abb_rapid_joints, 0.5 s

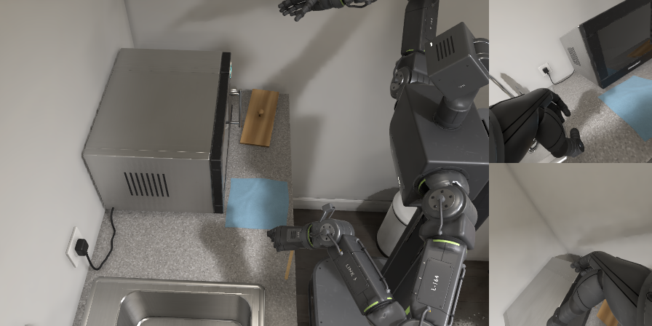R joints 21 122 23 127 -90 67 -34, 435 -296 1474, 79 44 -42, 38 -90 -23, 81, tips 13 -10 103, 18 89 104, 3 89 105, -11 90 102, -24 88 86. L joints 51 71 -69 140 32 -60 80, 430 168 1067, 11 -28 -95, -99 4 -13, 13, tips 14 -20 91, 14 -56 91, 5 -36 62, -8 -34 55, -18 -33 50. Torso joints 845. Camera 523 769 2133, 2 -63 -78, -100 -4 1
T_ROB_R: MoveAbsJ [20.8,121.9,22.6,126.5,-89.7,67.1,-33.9], vmax, fine, tool0;
T_ROB_R: g_MoveTo 80.6;
T_ROB_R: Set_thumb [12.5,-10.3,103.3];
T_ROB_R: Set_index [17.8,89.0,104.3];
T_ROB_R: Set_middle [3.3,89.5,105.3];
T_ROB_R: Set_ring [-10.6,89.9,102.2];
T_ROB_R: Set_little [-23.7,87.8,85.8];
T_ROB_L: MoveAbsJ [51.4,70.7,-68.7,140.2,32.0,-60.1,80.3], vmax, fine, tool0;
T_ROB_L: g_MoveTo 13.3;
T_ROB_L: Set_thumb [14.2,-20.5,90.5];
T_ROB_L: Set_index [14.3,-56.3,91.3];
T_ROB_L: Set_middle [4.9,-36.3,62.5];
T_ROB_L: Set_ring [-7.9,-33.9,55.1];
T_ROB_L: Set_little [-18.2,-33.0,50.3];
Set_torso [844.8];

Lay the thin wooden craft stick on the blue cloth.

T_ROB_L: MoveAbsJ [47.6,63.5,-77.1,135.9,24.8,-67.6,67.5], vmax, fine, tool0;
T_ROB_L: g_MoveTo 11.0;
T_ROB_L: Set_thumb [14.2,-22.5,90.5];
T_ROB_L: Set_index [14.3,-56.3,92.3];
T_ROB_L: Set_middle [4.9,-37.3,62.5];
T_ROB_L: Set_ring [-8.9,-33.9,55.1];
T_ROB_L: Set_little [-17.2,-32.9,50.3];
